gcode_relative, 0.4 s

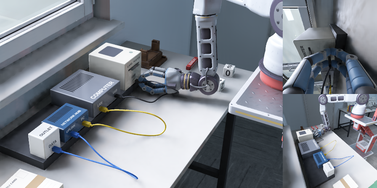R 752 -139 791, 96 28 -9, -9 -1 -100, 0, tips 18 -3 145, 18 5 146, -18 8 145, -18 -9 145. Base. Camera 3 1244 1661, 41 -75 -51, -87 -49 2

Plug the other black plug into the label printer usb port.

G91 G1 X2.0 Y0.3 Z-0.5
